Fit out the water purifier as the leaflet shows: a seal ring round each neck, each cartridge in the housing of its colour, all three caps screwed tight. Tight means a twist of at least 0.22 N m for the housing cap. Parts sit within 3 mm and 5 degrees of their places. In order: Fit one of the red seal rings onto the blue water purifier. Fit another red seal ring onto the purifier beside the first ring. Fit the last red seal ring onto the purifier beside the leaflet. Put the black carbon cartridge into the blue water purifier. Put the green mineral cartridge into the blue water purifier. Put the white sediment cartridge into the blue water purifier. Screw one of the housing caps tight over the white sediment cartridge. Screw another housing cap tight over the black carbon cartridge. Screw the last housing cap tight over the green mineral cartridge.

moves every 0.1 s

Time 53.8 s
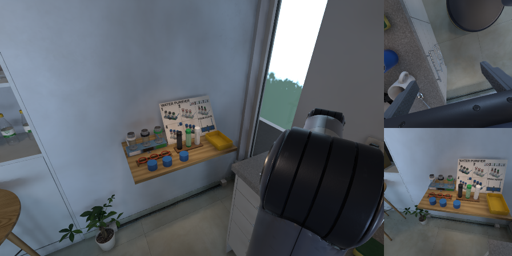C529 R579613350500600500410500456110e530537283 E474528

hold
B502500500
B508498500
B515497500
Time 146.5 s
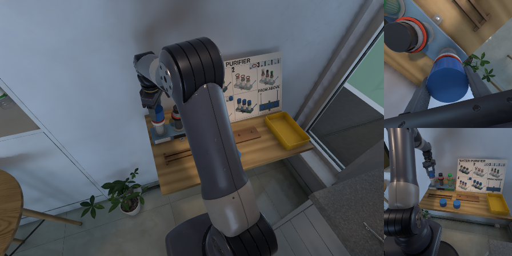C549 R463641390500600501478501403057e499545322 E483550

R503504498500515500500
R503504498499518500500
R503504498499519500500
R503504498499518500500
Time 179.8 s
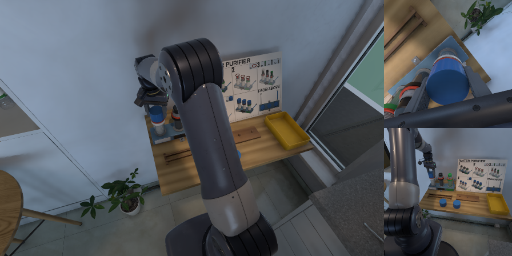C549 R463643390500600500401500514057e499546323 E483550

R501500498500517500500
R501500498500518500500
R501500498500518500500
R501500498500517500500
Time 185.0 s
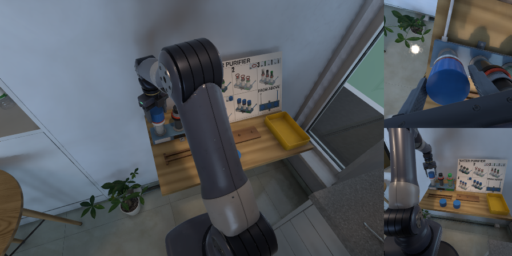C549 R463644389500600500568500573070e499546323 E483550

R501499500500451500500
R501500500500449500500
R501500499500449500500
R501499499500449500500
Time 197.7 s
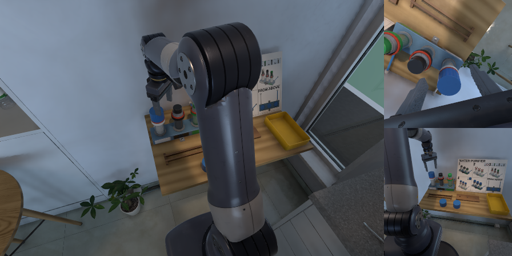C549 R476623380500600500462500408075e508535310 E483550

R538508472500486500500
R538509473500487500500
R537509473500487500500
R537509472500486499500
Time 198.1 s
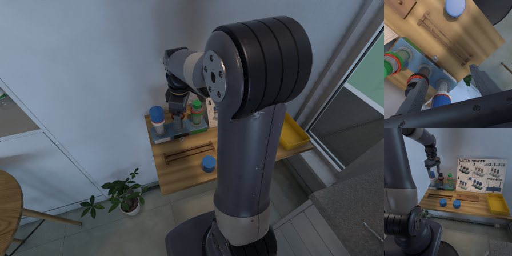C549 R492627368499600501482501402075e517529299 E483550

R537509472500486499500
R536509472499487500500
R535509473499487500500
R534514475500486499500
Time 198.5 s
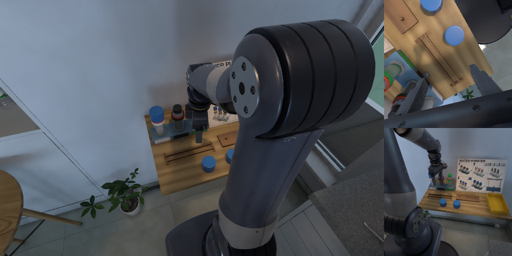C549 R507631356499600500503500400075e523526288 E483550

R532521477500486499500
R525530482500487500500
R517537488500487500500
R510541494500486499500
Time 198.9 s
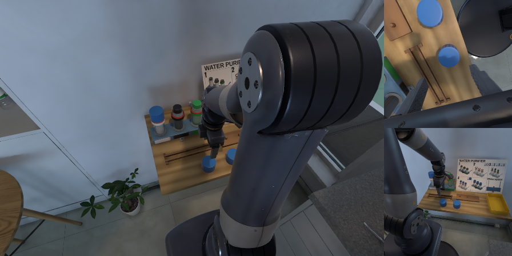C549 R517646349499600500524500403075e525526289 E483550

R504544498500486499500
R501545499500488500500
R500544499500490500500
R500539500
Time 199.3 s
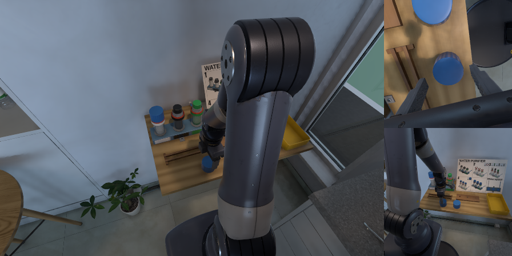C549 R517666348500600500540500408075e523531307 E483550

R500531500501498500500
R501524499
R501517500
R500508500
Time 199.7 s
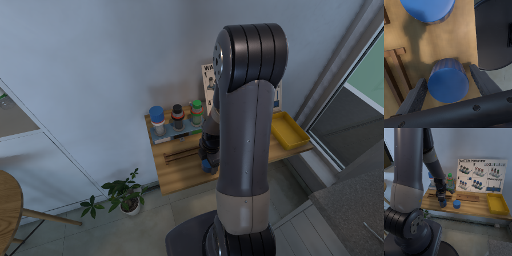C549 R517675348500600500541500409075e521537318 E483550

R500502500
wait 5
R500500500
hold
hold
R500499500
hold
R500500499
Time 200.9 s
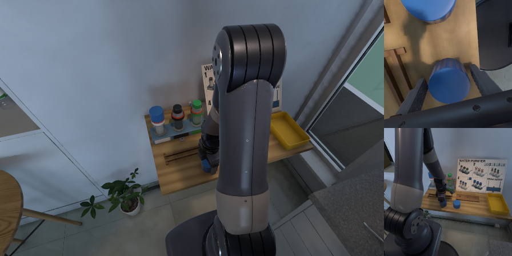C549 R517675349500600500540500409075e521538319 E483550

R500500498
R500500498500500500496
hold
hold
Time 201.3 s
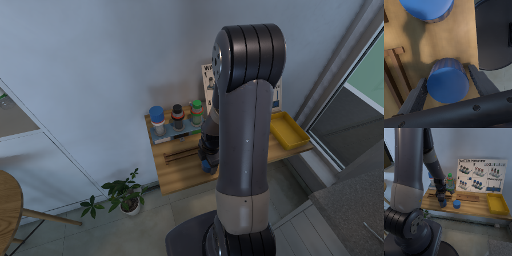C549 R517676348500600500540501409071e521538319 E483550

R501499499500500500496
hold
R500500500500500500496
R500500500
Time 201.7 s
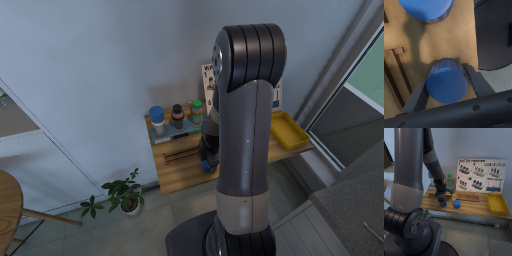C549 R517676348500600500540500409063e521538319 E483550

R500500500500500500496
hold
R501499500500500500496
R501499499
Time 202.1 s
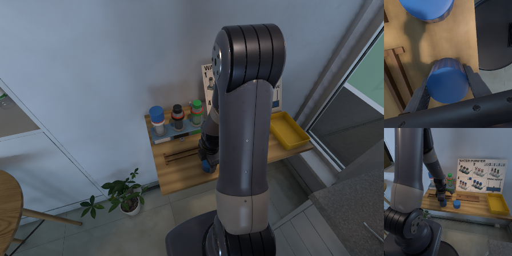C549 R517675348500600500540500409058e521538319 E483550

R500500499500500500496
R500500500
hold
hold
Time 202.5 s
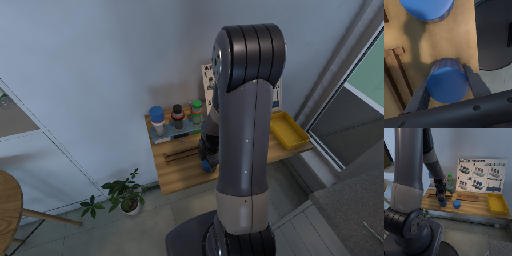C549 R517676348500600500541500409057e521538319 E483550

hold
R500492499
R501483499500499500500
R501473499500495500500
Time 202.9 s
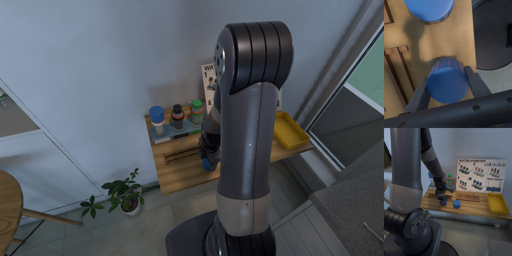C549 R517672348500600500541500409057e521536315 E483550

R501466500500490500500
R500460500500487500500
R501457499500485500500
R501456499500484500500
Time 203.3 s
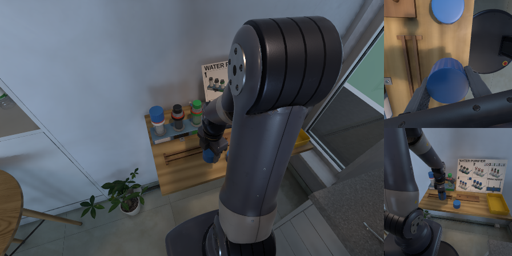C549 R517655348500600501557501418057e523528298 E483550

R500456500500485500500
R499455501499485500500
R498457502499485500500
R495459508500485500500
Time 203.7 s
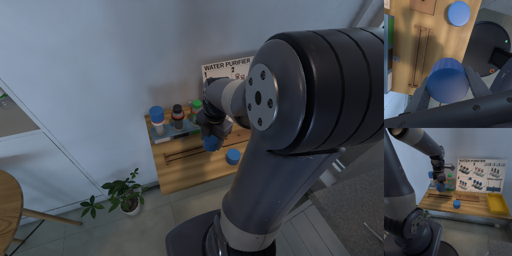C549 R516633349500600501577500436057e525525283 E483550

R490462515500485500500
R485470523499485500500
R480479530500485500500
R477489534500485501500
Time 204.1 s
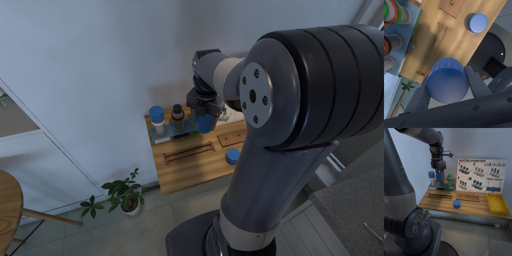C549 R509621360500600500589500455057e524525284 E483550

R475494536500484501500
R475497537500485500500
R475497537501485500500
R476497537501485501500
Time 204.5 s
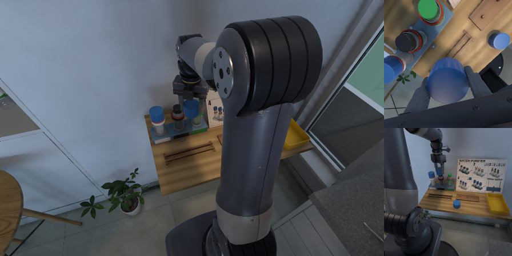C549 R498620376500600500597500478057e519529299 E483550

R476497536500485501500
R476500536500485500500
R476505534501485500500
R480516529501486500500
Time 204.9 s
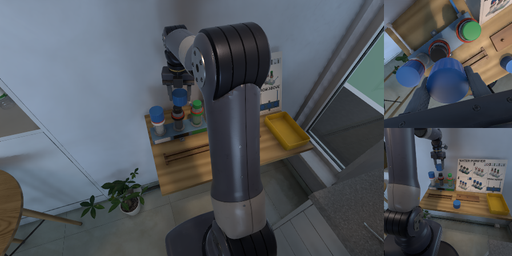C549 R487621392500600500600500501057e513536314 E483550

R486526522501489501500
R493530512500493501500
R499529503
R501522499501500500500
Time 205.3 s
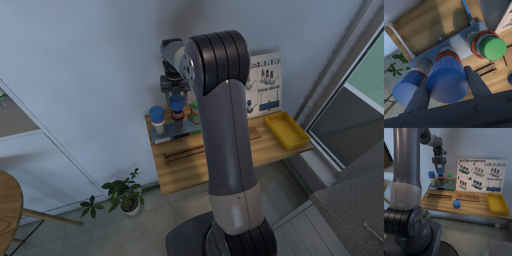C549 R485634396500600499600500509057e510542323 E483550

R501515498
R501507498
R501502499
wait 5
R501499499
hold
hold
R501500499
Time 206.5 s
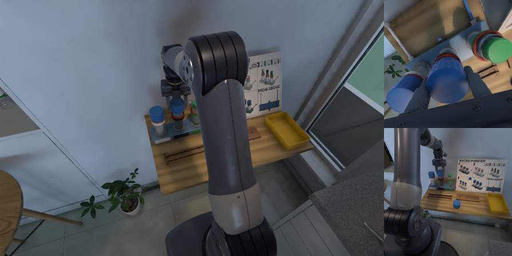C549 R485637396500600500600500509057e509543324 E483550

R501502498
R501504498
R500504499
R500505500
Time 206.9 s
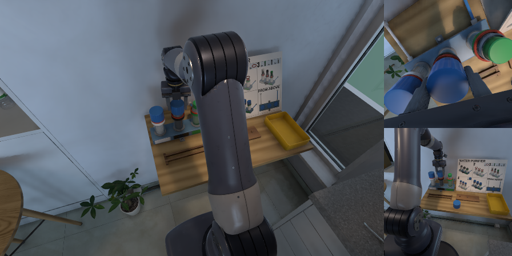C549 R485639396500600500600500509057e509543324 E483550

R500505499
R501503499
R501501499
hold
hold
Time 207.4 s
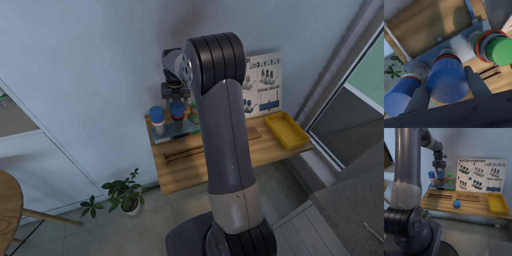C549 R485641396500600500600500509057e509544325 E483550

R501501499500507500500
R501502499500513500500
R501502499500517500500
R501502500500519500500
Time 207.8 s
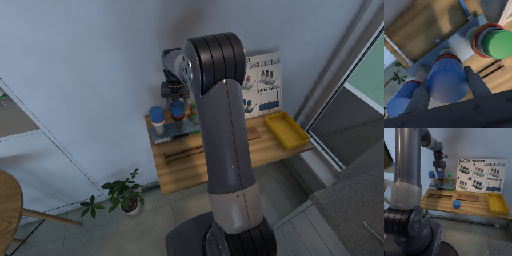C549 R485641396500600500600500496057e509544325 E483550

R501502500500519500500
R501502500500521500500
R501502500500524500500
R501501499500526500500
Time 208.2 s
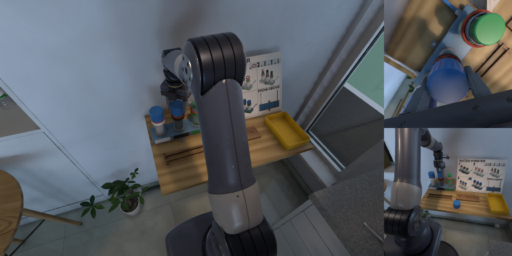C549 R484641396500600500592500462057e509544325 E483550

R501501499500530500500
R501501500500533500500
R502501500500537500500
R502501499500541500500
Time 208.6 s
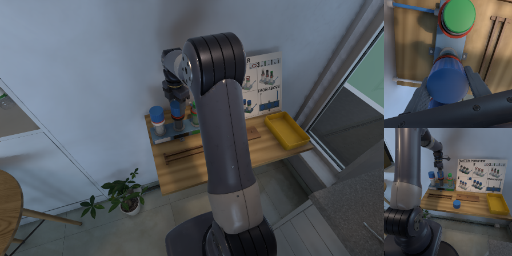C549 R484641396500600500563500422057e509544325 E483550

R502501499500542500500
R502501499500543500500
R502501499500543500500
R502501499500542500500
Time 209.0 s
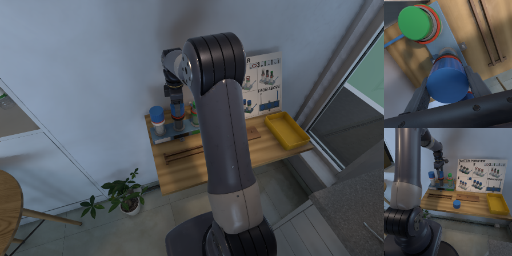C549 R484641396500600500504500400057e509544325 E483550

R502501499500543500500
R502501498500542500500
R502501498500542500500
R502500498500543500500
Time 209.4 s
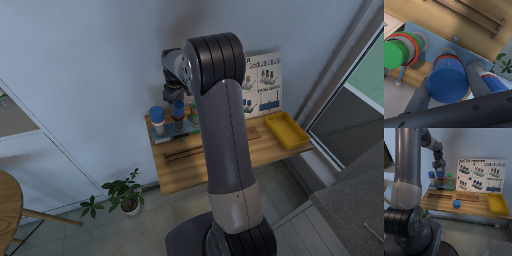C549 R484641396500600500444500417057e509544325 E483550

R502500498500543500500
R502500498500542500500
R502500498500542500500
R502500498500543500500
